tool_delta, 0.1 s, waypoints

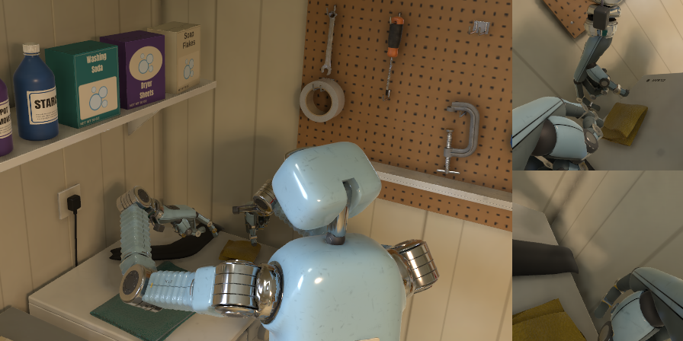R 28 925 1707, 1 100 -8, -18 9 98, 45, tips 16 39 129, 16 132 127, 7 69 82, -9 63 71, -21 61 63. L -146 902 1608, 7 100 6, -74 9 -67, 0, tips 35 -119 86, 32 -167 127, 6 -62 69, -9 -59 62, -21 -57 57. Camera 1836, 2 39 92, 100 -5 0

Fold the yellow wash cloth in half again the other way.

R508501502504501509492t500505498i500495500m500500500r500500501l501500500 L491472515499500497500t500500499i500500500m501500500r500500500l501500500
